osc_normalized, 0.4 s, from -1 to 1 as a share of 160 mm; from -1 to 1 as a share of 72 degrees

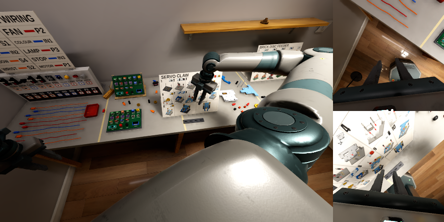R 398 -460 161, 0 1 -100, -98 -19 0, 31. L 504 354 127, 0 0 -100, 27 -96 0, 50. Base. Head -33 54. Camera 115 -41 695, 49 -32 -81, -55 -84 0

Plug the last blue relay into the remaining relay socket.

[-0.397, -0.598, -0.068, 0.002, 0.003, 0.088, 0.52, 0.000, 0.000, 0.000, 0.000, 0.000, 0.000, 0.22, 0.000, 0.000, 0.000, 0.000, 0.000]
